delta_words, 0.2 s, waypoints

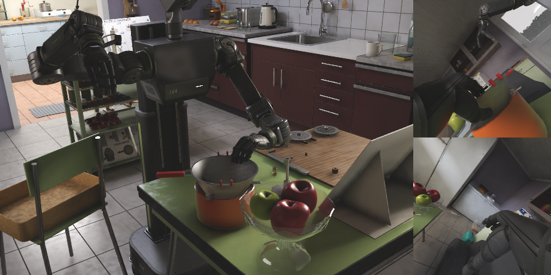R -251 266 1012, 10 97 -24, 39 -26 -88, 81, tips 13 -10 103, 18 89 104, 3 89 105, -11 90 102, -24 88 86. L 70 536 1152, -53 65 -54, 44 76 48, 24, tips 12 -21 104, 18 -58 105, 4 -57 106, -11 -58 102, -23 -60 92. Camera 671, -2 37 93, 100 4 0

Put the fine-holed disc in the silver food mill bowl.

R right 0 tipaway 0t500500500 L right 9 up 37 away 15 tipaway 0 open 1t500500500i500500500m501500500r500500500l500500500
